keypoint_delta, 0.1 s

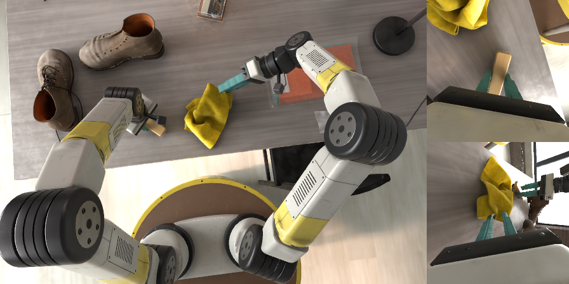R 36 884 277, -78 57 -23, -55 -82 -17, 25. L -216 917 171, 0 100 0, -55 0 -83, 33. Camera 942, 0 99 11, 100 0 0

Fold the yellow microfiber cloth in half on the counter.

R505504501491486496507509501 L500501500518499527482499473
